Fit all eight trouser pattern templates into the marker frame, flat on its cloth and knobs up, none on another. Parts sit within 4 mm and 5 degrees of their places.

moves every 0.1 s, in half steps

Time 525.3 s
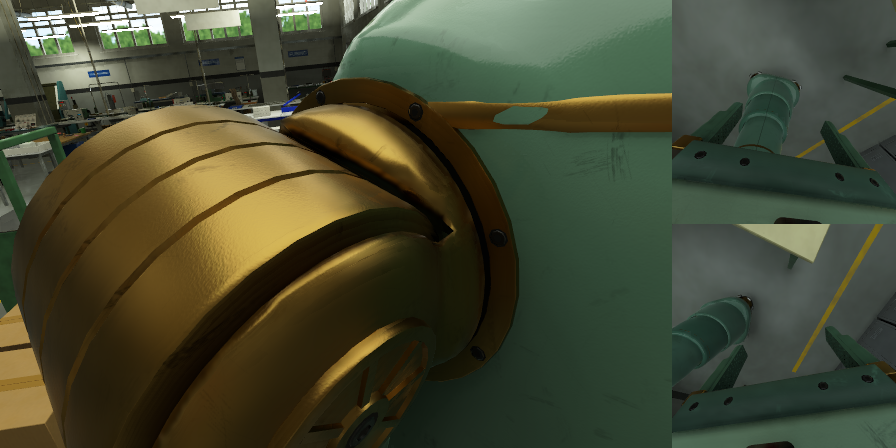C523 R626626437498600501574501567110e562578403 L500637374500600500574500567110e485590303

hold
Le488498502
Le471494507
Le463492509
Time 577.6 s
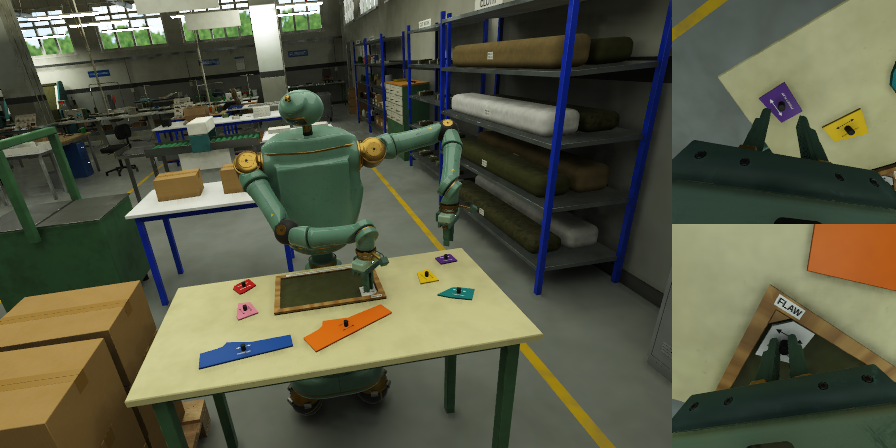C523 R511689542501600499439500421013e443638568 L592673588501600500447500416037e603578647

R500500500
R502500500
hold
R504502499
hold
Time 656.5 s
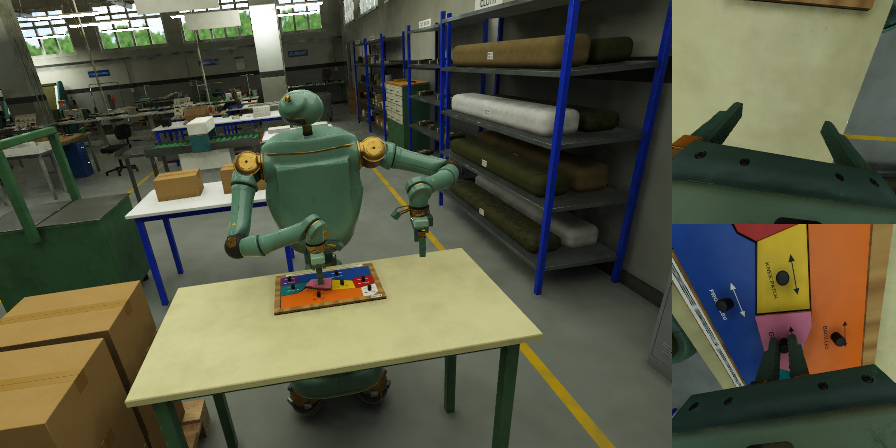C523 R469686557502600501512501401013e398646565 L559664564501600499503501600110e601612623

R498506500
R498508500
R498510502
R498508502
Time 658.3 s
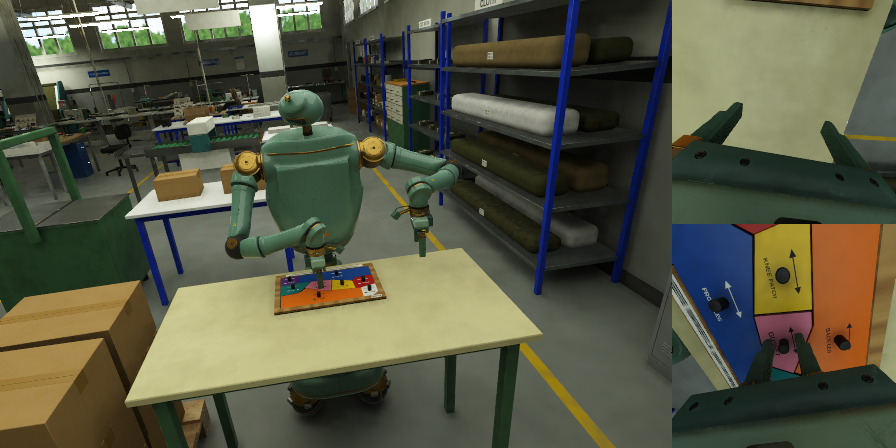C523 R469689557501600501512501401031e398647566 L559664564501600499503501600110e601612623

hold
R498492500
R498482500
R500468500
R500456500
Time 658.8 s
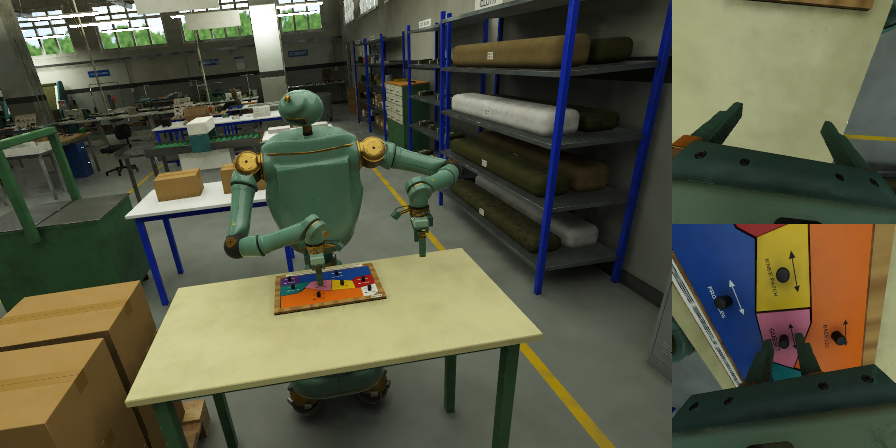C523 R468685557501600501512501401031e397645564 L559664564501600499503501600110e601612623

R498446498e499468470
R495442497502500498508
R489448496501500496500
R481454495501500496527
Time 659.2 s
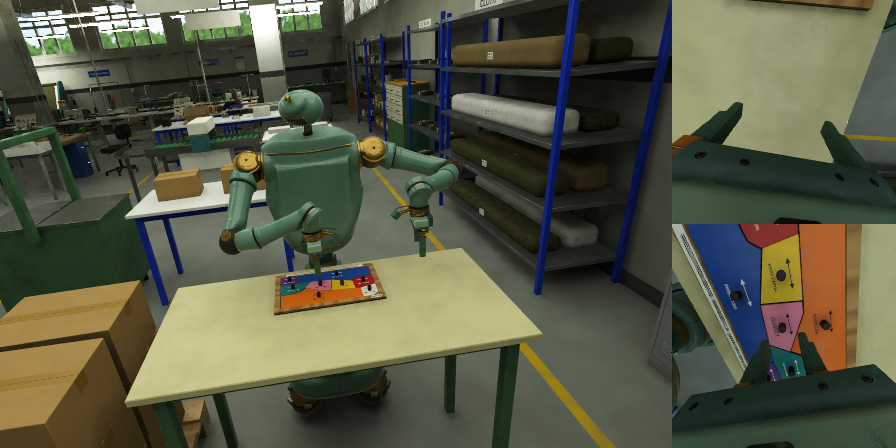C523 R467674556503600501512501401039e396637557 L559664564501600499503501600110e601612623

R475458494501500494500
R468460491501500492523
R461460488503500491500e452486504
R455460488502500489520
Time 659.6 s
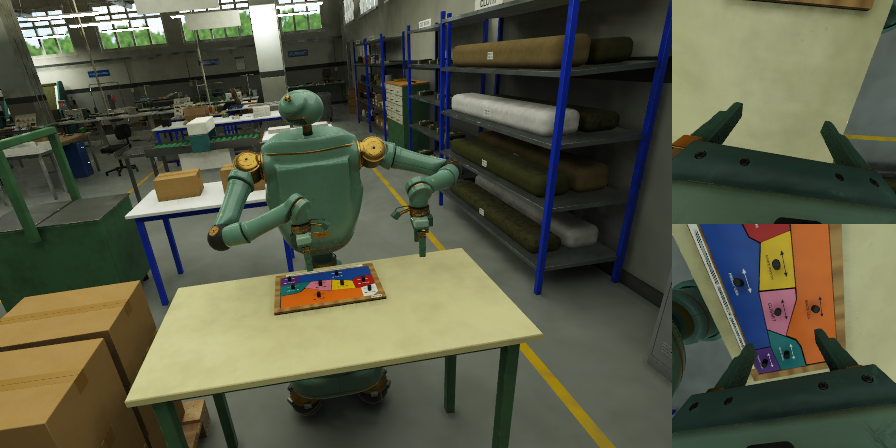C523 R460664554509600502512501401082e387632556 L559664564501600499503501600110e601612623

R453460486502500487500
R453460486502500489508
R455462486500500490500
R455464486500500488500
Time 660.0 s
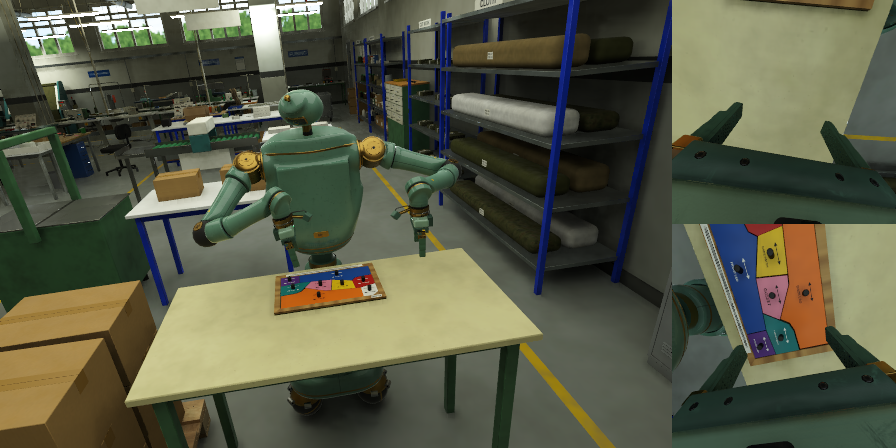C523 R450656550518598503512500401110e374628559 L559664564501600499503501600110e601612624

R453468488502500489500e448494527
R454472490502500489500
R454478490502500489500
R456480489502500489500
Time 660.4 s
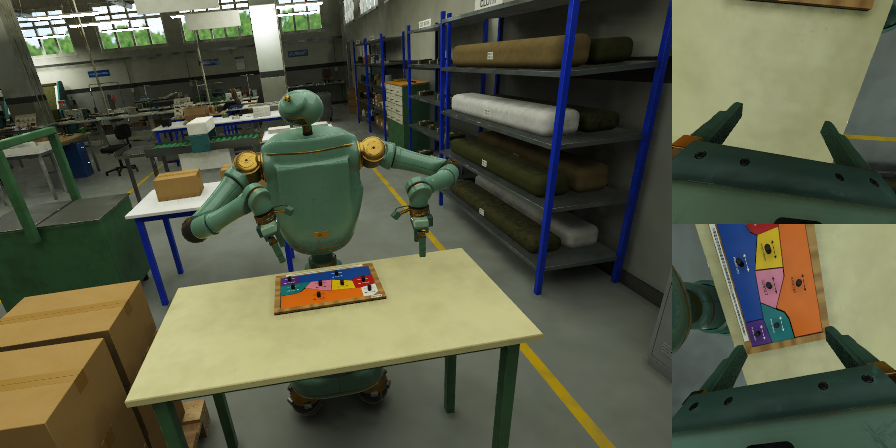C523 R440649548527596504512501401110e362627566 L559664564501600499503501600110e601612623

R460484491500500490500
R464490490500500490500
R472494491501500494500
R479496494501500496500
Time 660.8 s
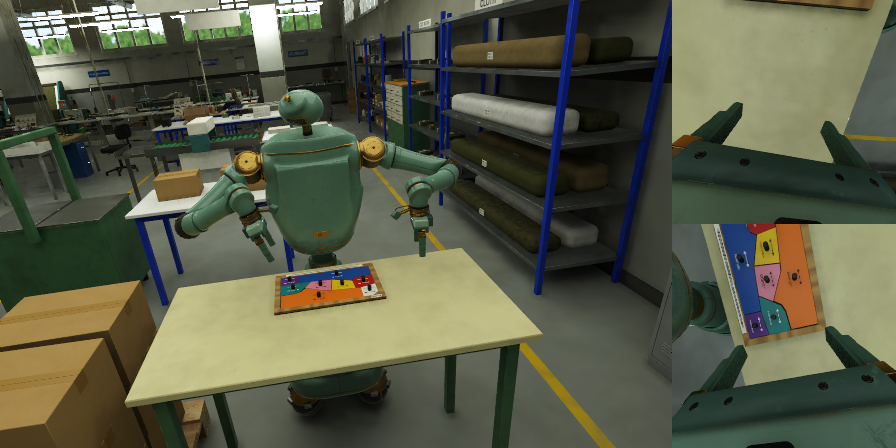C523 R432647545534594505513500401110e355626572 L559664564501600499503501600110e601612623

R485498496
R491498497500500498500e497506509
R498498498
hold
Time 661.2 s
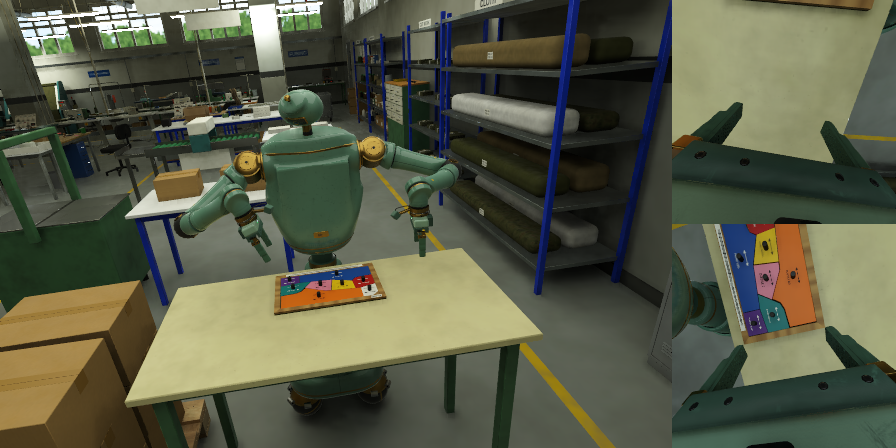C523 R430646545536593505513500401110e353626574 L559664564501600499503501600110e601612623

R500500500
hold
hold
hold
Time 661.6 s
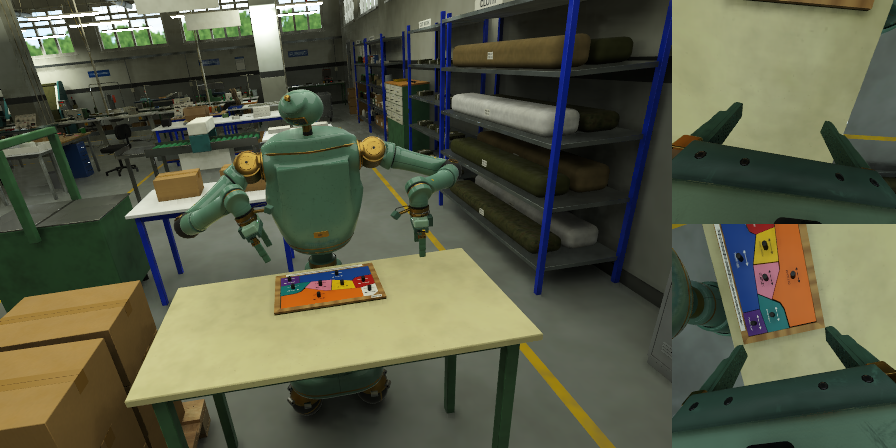C523 R430646545536593505513500401110e354626574 L559664564501600499503501600110e601612623

hold
hold
hold
hold
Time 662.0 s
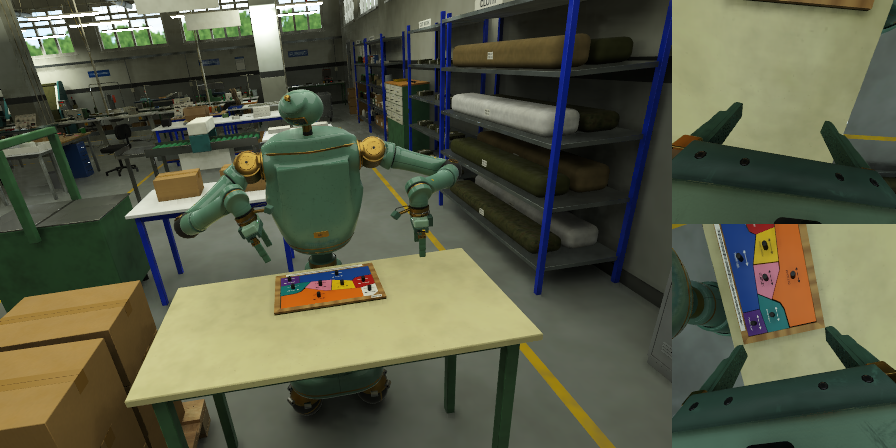C523 R430646545536593505513500401110e354626574 L559664564501600499503501600110e601612623

done
